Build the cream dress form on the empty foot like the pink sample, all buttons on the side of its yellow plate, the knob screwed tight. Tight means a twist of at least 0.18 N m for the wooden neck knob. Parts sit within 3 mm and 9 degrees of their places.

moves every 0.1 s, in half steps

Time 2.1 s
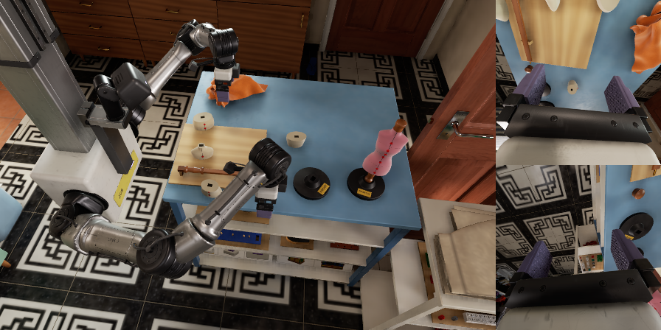C554 R514691362500600499511501599094e455682319 L482690467501600500511500599094e449681530

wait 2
R500496500
R500492500e500492500 Le501496502
R500486500e500486500 L500502500e499492504
R500484500e499482498 Le500490506
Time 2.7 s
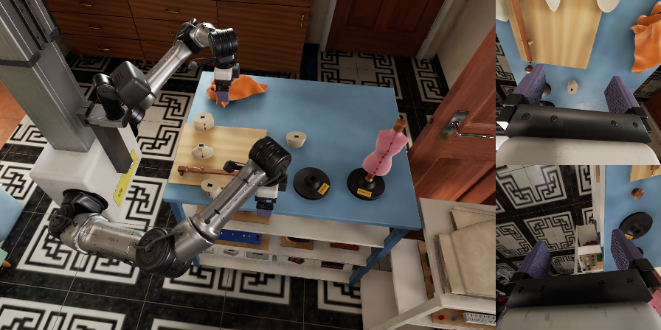C554 R514690362500600499511501599094e455680319 L482690466501600500511500599094e449681531

R500482500e500480500 Le500490506
R500478500e500476500 Le500488506
R500472500e500474500 Le500486508
R500468500e500470500 Le500484508
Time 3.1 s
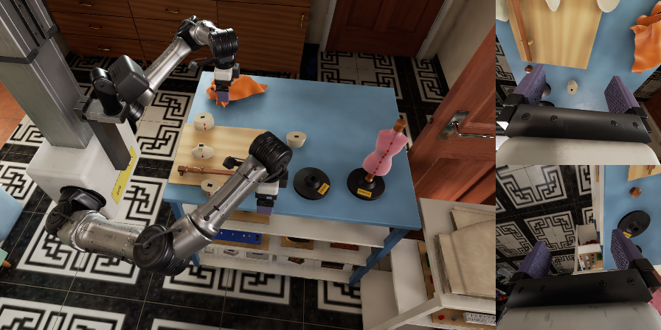C554 R514685361500600499511501599094e454675319 L482690467501600500511500599094e449678532

R500468500e500466500 Le500482508
R500466500e500464500 Le499480511
R500460500e500460500 Le499478511
R500458500e500458500 Le499478511
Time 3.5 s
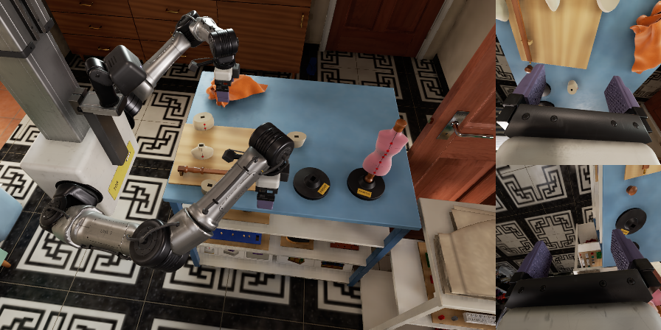C554 R514678361500600499511501599094e454668319 L482690467501600500511500599094e448674534

R500456500e501458502 Le501478510
R500456500e501458502 Le498478509
R500454500e501458504 Le498478509
R501454502e501456504 Le500478508
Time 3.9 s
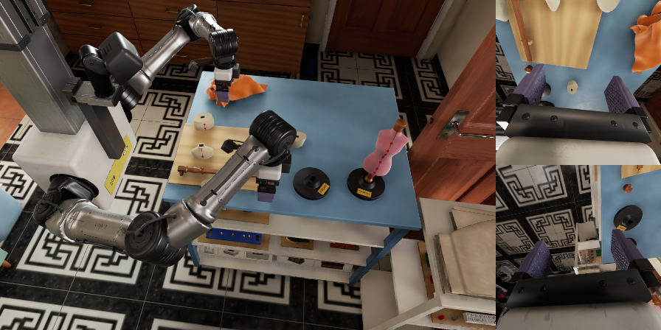C554 R514668361500600499511501599094e454659319 L482690467501600500511500599094e448669536

R501452502e501454502 Le500476508
R500452500e500452500 Le498474509
R499454498e500454500 Le498474509
R499456498e500456500 Le500476506
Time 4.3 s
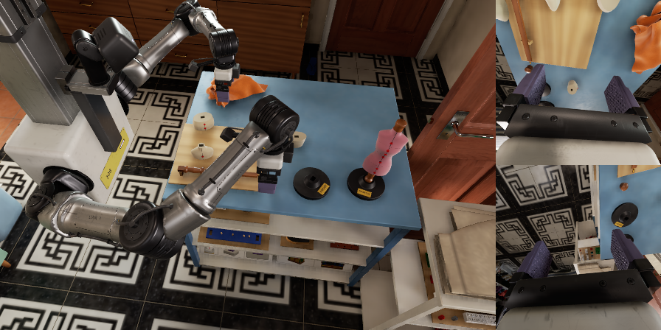C554 R514658362500600499511501599094e454649319 L482690467501600500511500599094e448664538

R500458500e500458500 Le500476506
R500458500e500456500 Le500474506
R500458500e500456500 Le500474506
R500458500e500458500 Le500474506
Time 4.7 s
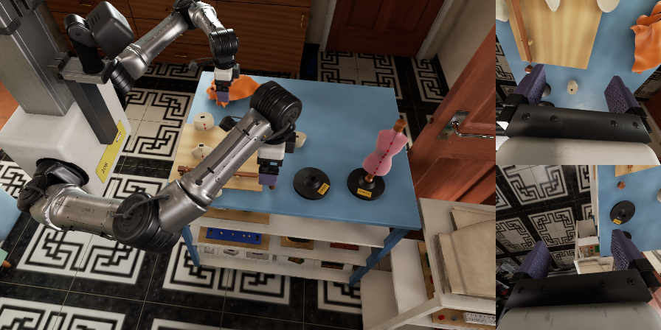C554 R514650362500600499511501599094e454641319 L482690466501600500511500599094e448659539

R500458500e500458500 Le499474504
R500462500e500460500 Le499476504
R500464500e501464498 Le501478504
R500468500e501464496 Le501474504
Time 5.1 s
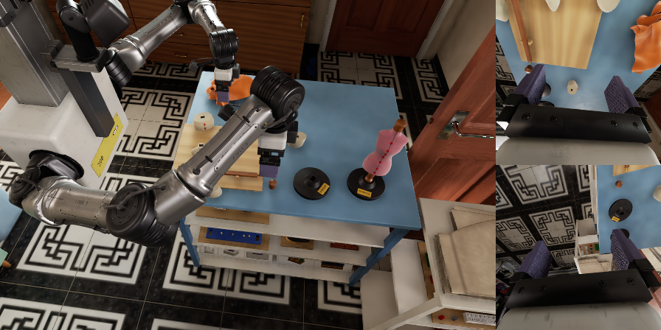C554 R514642362500600499511501599094e454632319 L482690467501600500511500599094e448654540

R500472500e501466496 L500498500e501476504
R500476500e499472498 Le501482502
R500478500e500478500 Le501486502
R500482500e500482500
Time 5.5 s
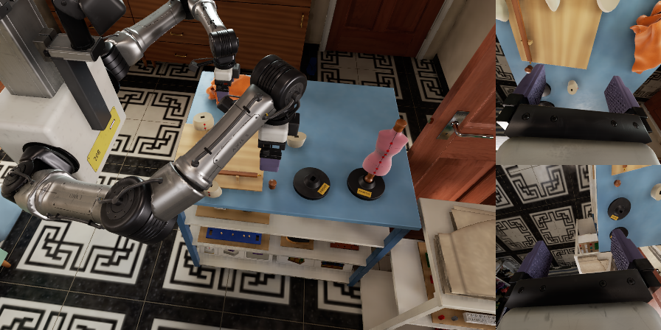C554 R514636361500600499511501599094e454626319 L482690466501600500511500599094e448650540

R500486500e500486500
R500490500e500490500
hold
hold
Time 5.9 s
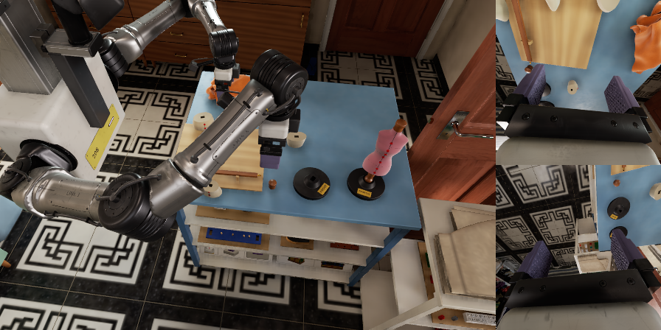C554 R514634362500600499511501599094e455624318 L482690466501600500511500599094e448649540

hold
R500498500
R500494500
R500490500e500492500 Le500496500
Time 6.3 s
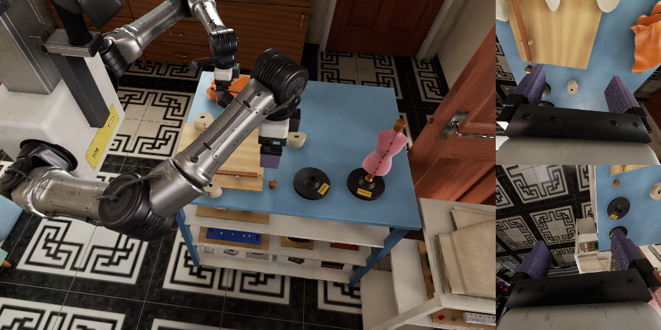C554 R514634361500600499511501599094e455624319 L482690467501600500511500599094e448649540

R500488500e500488500 L500500500
R500486500e500484500 Le501490502
R500482500e500482500 Le501488502
R500476500e500476500 Le501484502
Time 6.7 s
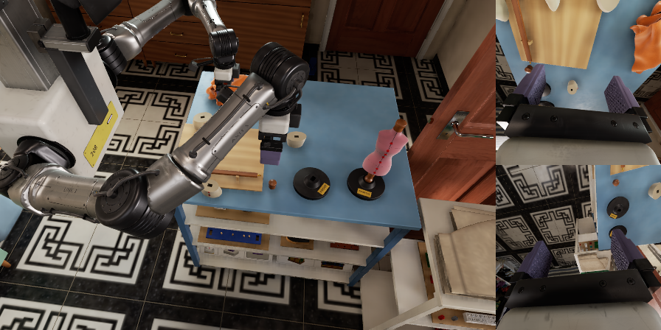C554 R514630361500600499511501599094e454621319 L482690467501600500511500599094e448647541

R500474500e500472500 Le501484502
R500470500e500470500 L500502500e501482502
R500466500e500466500 Le502480501
R500464500e502464499 Le502478501
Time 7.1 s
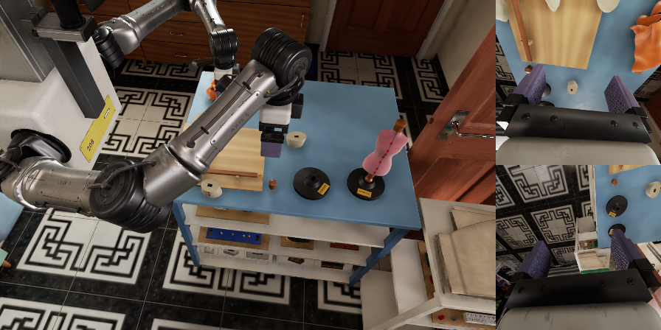C554 R514624362500600499511501599094e454615319 L482690466501600500511500599094e448643541

R500462500e500462500 Le502478499
R500460500e501460502 Le502476499
R500456500e501458502 Le502476499
R500454500e501456502 Le502474499
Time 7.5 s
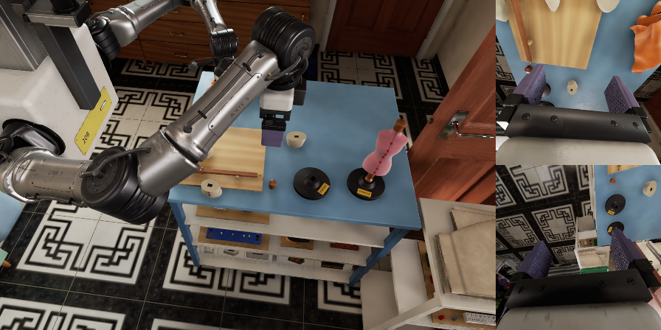C554 R514615361500600499511501599094e455607319 L482690467501600500511500599094e449638541

R500454500e501456502 Le502476499
R500454500e501456502 Le502476499
R500452500e501454502 Le504474499
R500452500e501452502 Le503472497
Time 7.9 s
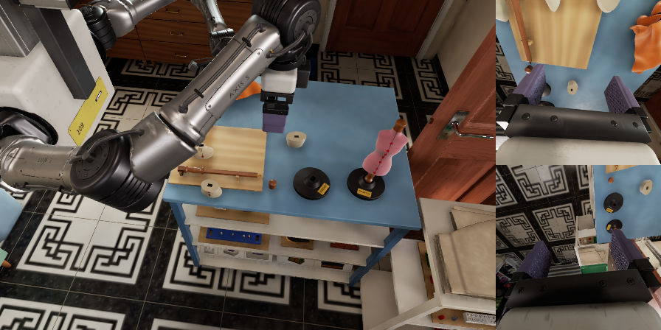C554 R514605361500600499511501599094e455597319 L482690466501600500511500599094e449633540

R500454500e501454502 Le503474497
R500456500e500456500 Le503474497
R500456500e500456500 Le503474497
R500458500e500456500 Le503474497
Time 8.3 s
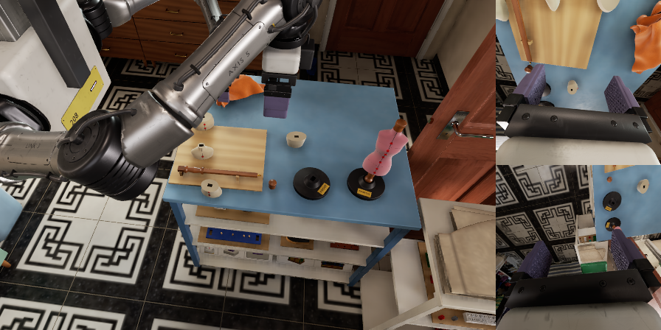C554 R514596362500600499511501599094e454588319 L482690467501600500511500599094e450628540

R500458500e500458500 Le503476497
R500460500e500458500 Le503476495
R500460500e500460500 Le503476495
R500462500e500460500 Le505476495
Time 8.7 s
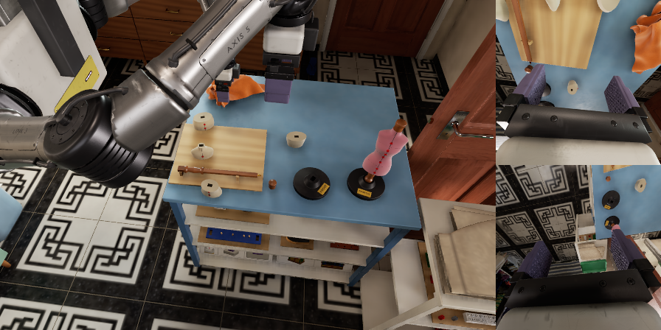C554 R514587362500600499511501599094e454579319 L482690466501600500511500599094e451623539

R500464500e501462498 Le503476495
R500466500e501462496 L500498500e505474495
R500470500e501466496 Le503476495
R500474500e501472498 Le503482495
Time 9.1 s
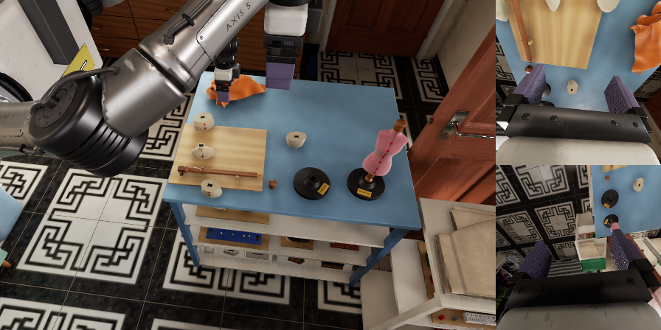C554 R514581362500600499511501599094e454572319 L482690467501600500511500599094e452618538

R500478500e500476500 Le501486498
R500480500e500480500 L500498500e501490498
R500484500e500486500 Le501492498
R500488500e500490500
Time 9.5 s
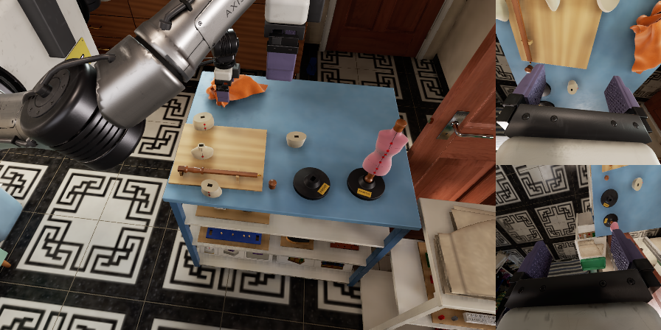C554 R514577362500600499511501599094e455568319 L482690467501600500511500599094e452615537

R500494500
hold
hold
hold
B500500496
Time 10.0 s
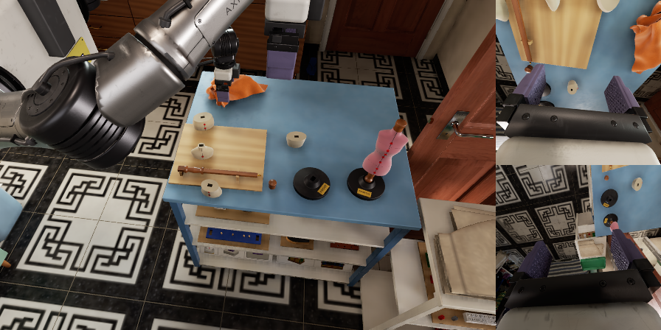C554 R514577361500600499511501599094e455567319 L482690467501600500511500599094e452615537

B500500485
R500498500 B500500470
B500500455
B500500443
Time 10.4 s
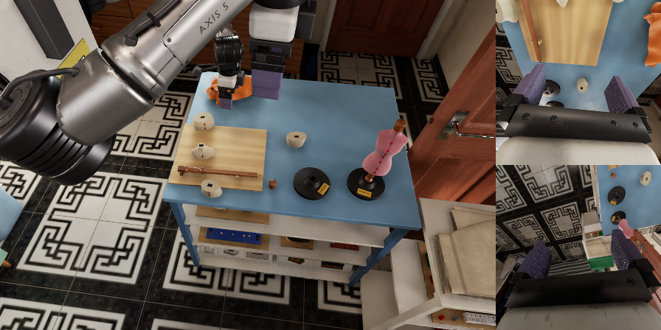C554 R508576348500600499521501598094e447567313 L487690456501600499520500598094e462615531

B500500434
B500500427
B500500423
B500500423
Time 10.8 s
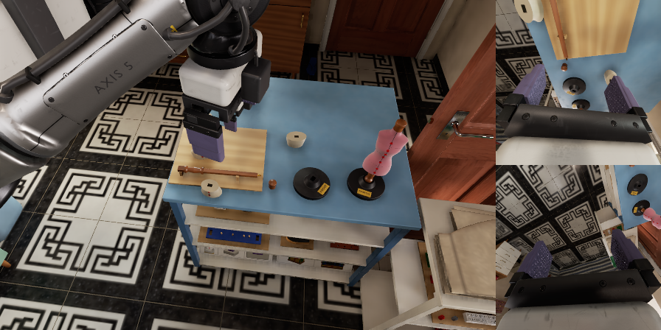C554 R492576321500600499541501591094e426567299 L494690431500600499540500591094e484615510

B500500427
B500500435
B500500444
B500500456
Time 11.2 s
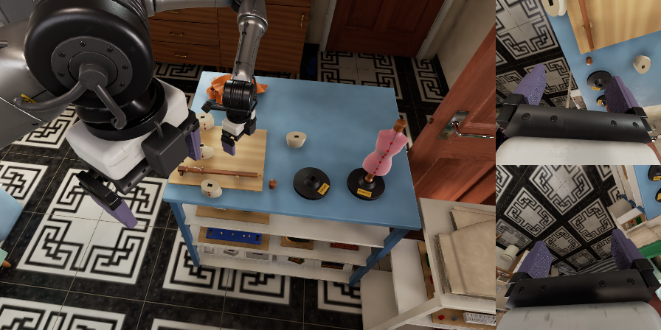C554 R473576301500600500556500583094e403567291 L495690408500600499556500583094e500615487

B500500470
B500500486
hold
hold
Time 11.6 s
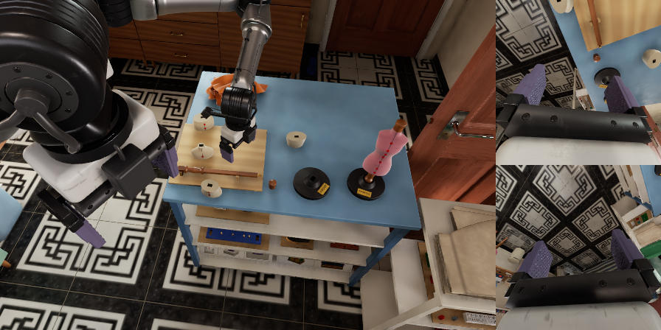C554 R469576297500600500560501580094e396567290 L495690404500600499559500580094e504615479

hold
hold
L489520507503494503460
L478542517506486507460
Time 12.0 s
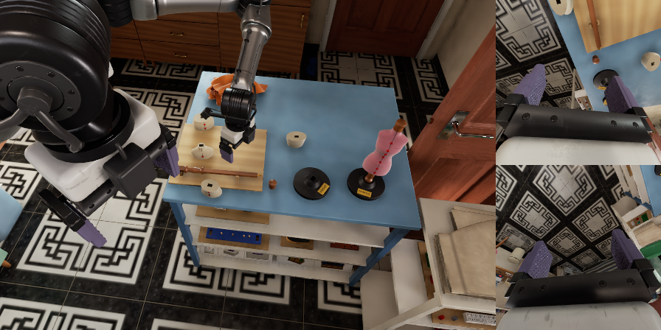C554 R469576297500600499560501580094e397567290 L493693405499600501557500582094e504616480

L464566527508478512460
L457580533509472516500
L454590536509468518500
L452592536509468518460e490544501
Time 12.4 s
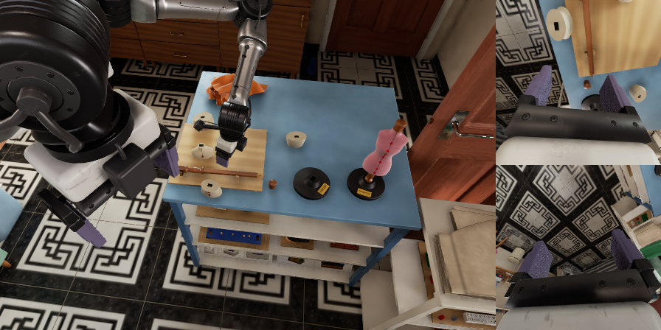C554 R469576297500600499560501580094e397567290 L484709411487599506539500592072e503624480

L451590534507468517460e488542501
L451590534505470517467e486546504
L451590532503470520500e483548507
L455584531503470518500
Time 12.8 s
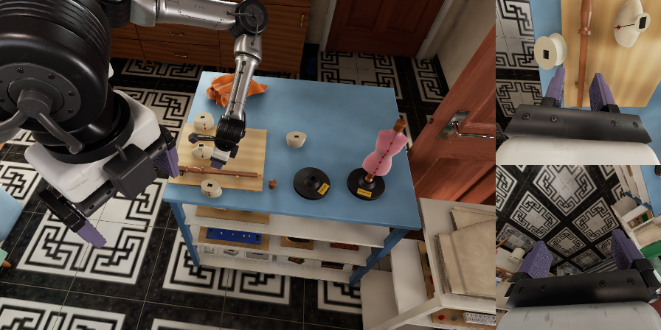C554 R469576297500600499560501580094e397567290 L474728418473596505518500598036e500634480

L465564524502476514500
L476546517501484510500
L488522508
L497508503501498502500
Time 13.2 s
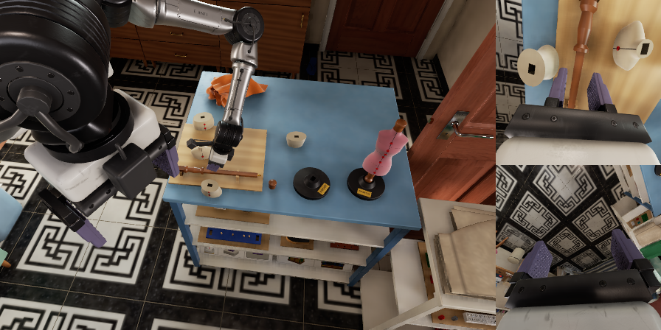C554 R469576297500600499560501580094e397567290 L470736421467594502508500600034e497640481

hold
hold
L498522501500500500493
L498544501
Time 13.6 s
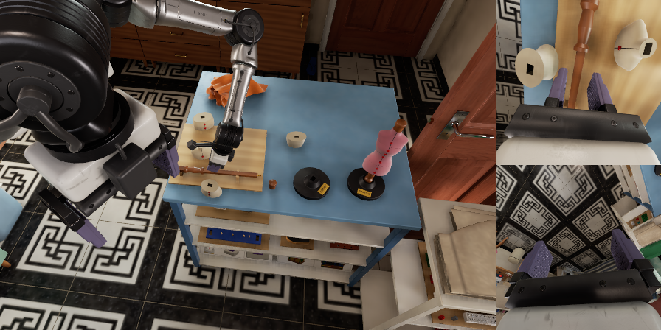C554 R469576297500600499560501580094e397567290 L470739421466594503508500600034e497640481

L496560501500502500500
L498558501
L500548500e494524479
L500532500e498514484
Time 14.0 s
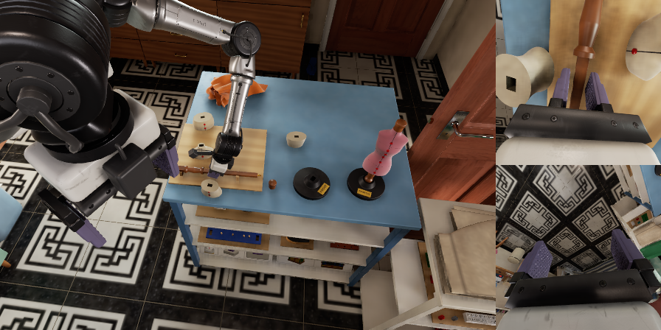C554 R469576297500600499560501580094e397567290 L469750421466594503509500600027e495647476

L502514499
hold
L500500500
L500500500500500500473
hold
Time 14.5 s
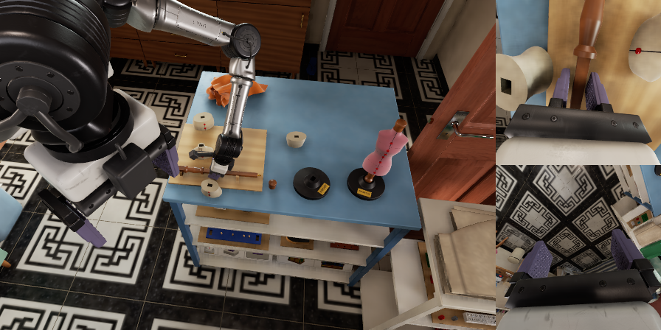C554 R469576297500600499560501580094e397567290 L469751421466594503509500600027e495648475

hold
hold
hold
hold
L500488500
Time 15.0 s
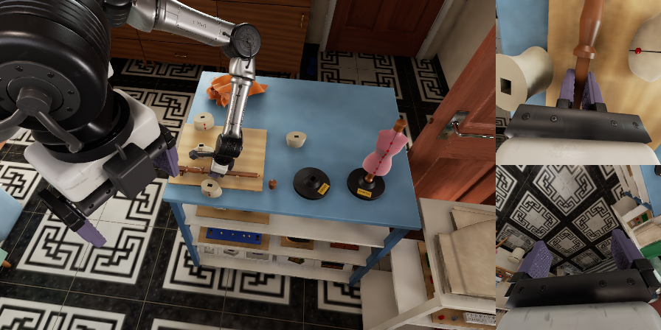C554 R469576297500600499560501580094e397567290 L469751421466594503509500600015e495648475

L500470500
L508446500499502496500
L520428499499504488500
L538426496499506480500
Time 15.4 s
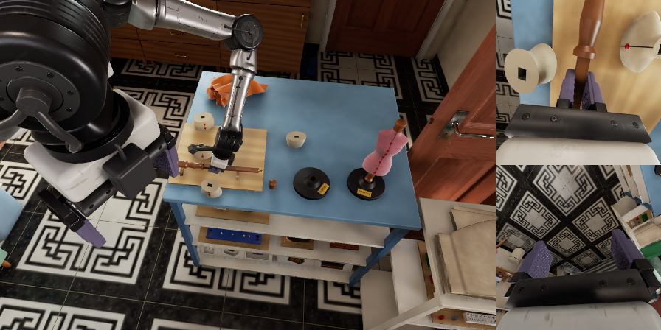C554 R469576297500600499560501580094e397567290 L471741421470595503510501599015e497642479

L555438495497510474500
L555456495497510474500
L543470497496508478500
L524482498498504486500e505484503
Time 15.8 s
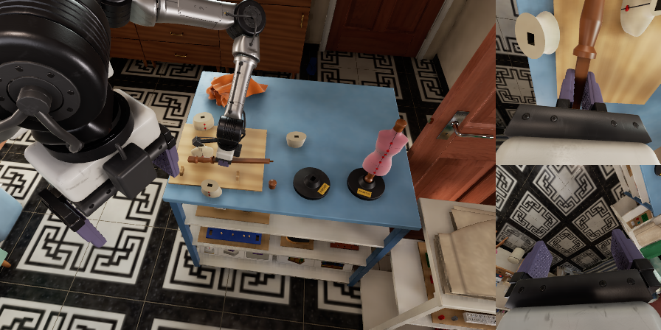C554 R469576297500600499560501580094e397567290 L481731420487599502517500599015e498635483

hold
hold
hold
hold
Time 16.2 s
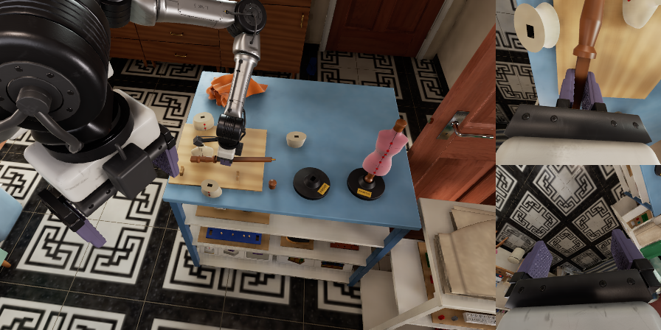C554 R469576297500600499560501580094e397567290 L483730420490599502517500599015e499634483

hold
L524492498497506488500
L551484496494510477500
L579472495490514463500
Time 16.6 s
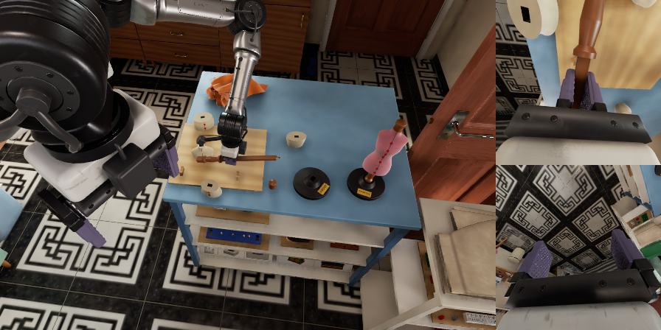C554 R469576297500600499560501580094e397567290 L489728420501600499522501598015e499633484

L595464492487518454500
L603460490486520448500
L603460488484520448500e496480522
L603460488482518449500e494482524
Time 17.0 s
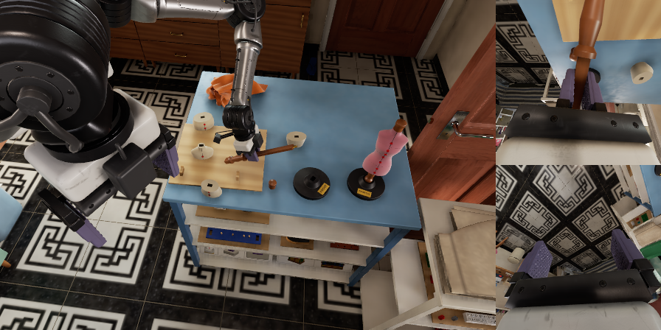C554 R469576297500600499560501580094e397567290 L510720418534593486535501594015e498629489

L605458488477520448500e492488525
L602456487476520449500
L602454487476520451500
L602454487475520453500
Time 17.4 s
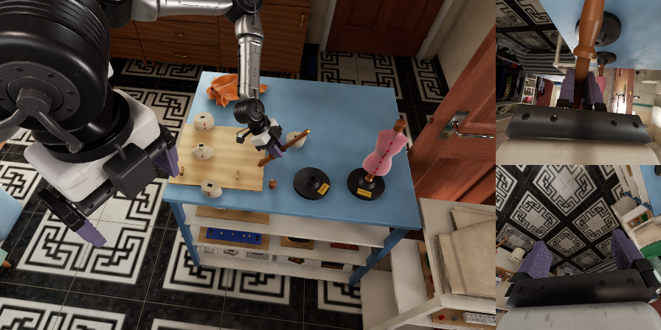C554 R469576297500600499560501580094e397567290 L532711415561572466548500588015e496627494

L605454488471520454500
L603454488468520453500
L599460489469518457500e490528501
L590492490476514467500e495538483
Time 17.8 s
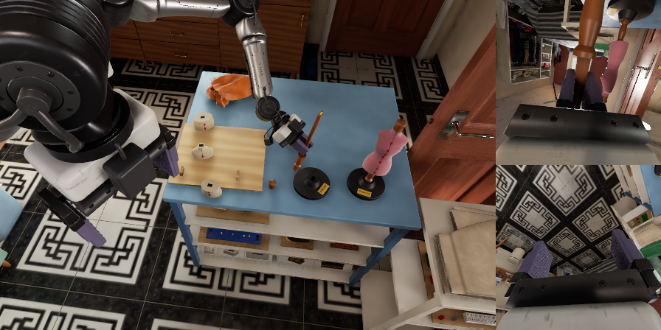C554 R469576297500600500560501580094e397567290 L553703412573541445560501580015e494631497

L581524492484510480500e499550467
L559546494493506489500
L539546498
L520530499
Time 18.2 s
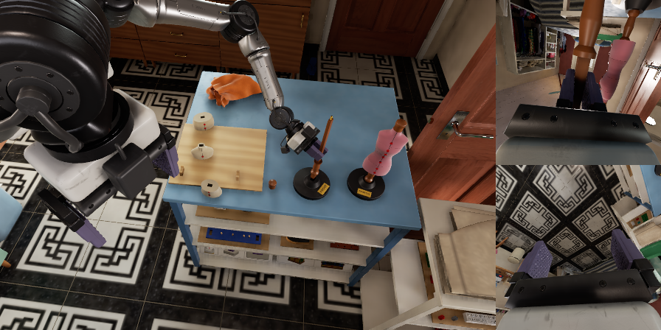C554 R469576297500600499560501580094e397567290 L564710411573533441563500578015e493641490

hold
hold
hold
L499508502
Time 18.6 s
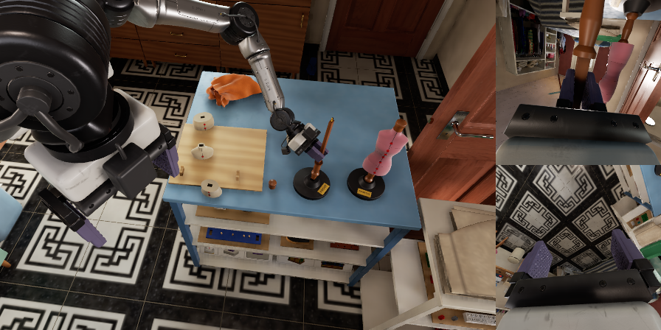C554 R469576297500600499560501580094e397567290 L565711411573534441563500578015e493642489

L497516505
L497520505
L498518501
hold
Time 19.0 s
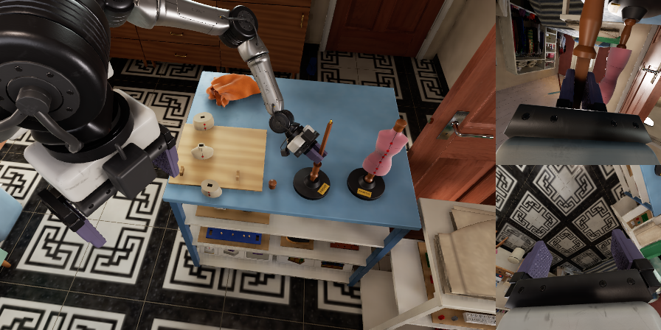C554 R469576297500600499560501580094e397567290 L564715412573533441563501578015e493644488

hold
hold
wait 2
L499502504
hold
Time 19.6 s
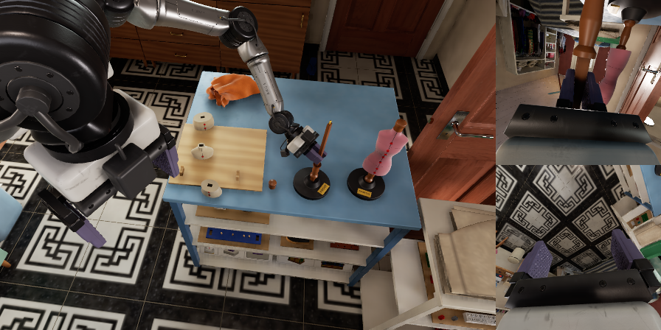C554 R469576297500600499560501580094e397567290 L564715412574533441563501578015e492644488

hold
L501500504
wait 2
L501514504
L501526502
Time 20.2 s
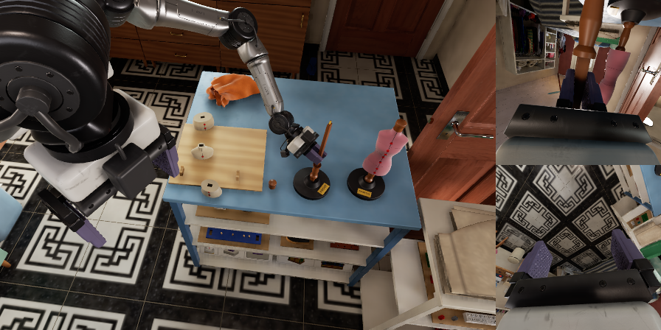C554 R469576297500600499560501580094e397567290 L564716412573533441563501578015e492645488

L499528502
L499518502
L501510504
hold
